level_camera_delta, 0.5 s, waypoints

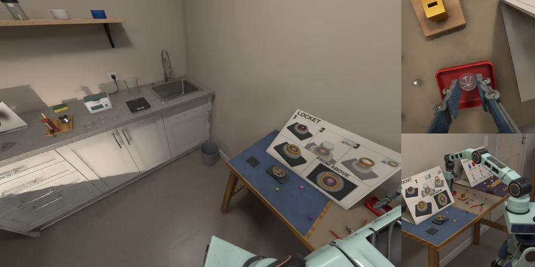R 806 637 207, 0 100 0, -54 0 84, 29. Base. Camera 666, 0 67 74, 100 0 0

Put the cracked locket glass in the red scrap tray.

R499498500501500500513 B500500500
